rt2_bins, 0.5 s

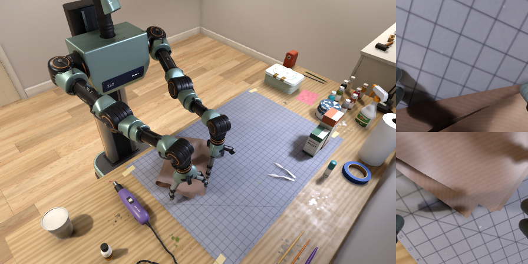R 709 -119 54, 6 13 -99, 34 93 14, 122, tips 0 -71 145, 12 69 146, -12 69 146. L 672 75 15, 0 1 -100, 34 -94 0, 124, tips 0 71 146, 12 -70 147, -12 -70 147. Camera 1114 -515 916, -49 52 -70, 70 71 4

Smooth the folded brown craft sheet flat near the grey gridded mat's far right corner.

0 120 108 129 115 133 112 8 128 128 128 128 128 128 128 128 128 128 128 128 128 128 128 9 128 128 128 128 128 128 128 128 128
